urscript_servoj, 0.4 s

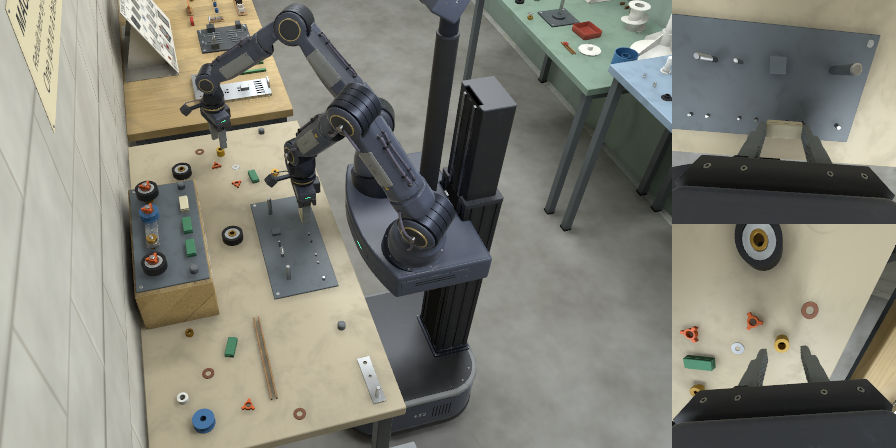R joints 19 35 -11 82 -14 55 -41, 487 -445 54, 0 0 -100, 34 -94 0, 47. L joints -47 44 2 112 -22 41 67, 303 -68 49, 0 0 -100, 0 -100 0, 49. Torso joints 530. Camera 551 1184 1304, -18 -68 -71, -97 26 0
servoj([0.3291, 0.6166, -0.1951, 1.4246, -0.2376, 0.9551, -0.7097]) # right
rq_move(147) # right
servoj([-0.8189, 0.7723, 0.0311, 1.9534, -0.3905, 0.7215, 1.1762]) # left
rq_move(141) # left
set_torso([0.530])

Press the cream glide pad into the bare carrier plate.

servoj([-0.8509, 0.8326, 0.0317, 1.9112, -0.3854, 0.7089, 1.2082]) # left
rq_move(164) # left
